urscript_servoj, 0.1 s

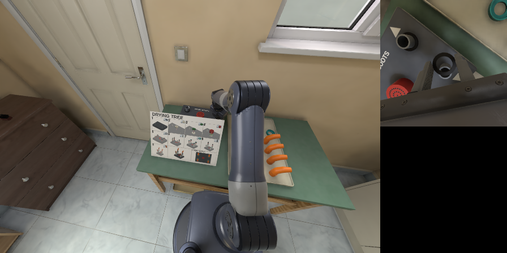R joints -11 55 67 -16 50 60, 646 70 122, 20 -17 -97, -64 -77 1, 43. Torso joints 508. Base. Head 10 51. Camera 17 167 769, 63 11 -77, 17 -99 0
servoj([-0.1953, 0.9550, 1.1609, -0.2708, 0.8787, 1.0468])
rq_move(156)
set_torso([0.508])
set_base([0.000, 0.000, 0.0000])
set_head([0.1687, 0.8825])

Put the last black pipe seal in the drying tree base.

servoj([-0.2151, 0.9505, 1.1839, -0.2784, 0.8656, 1.0739])
rq_move(171)
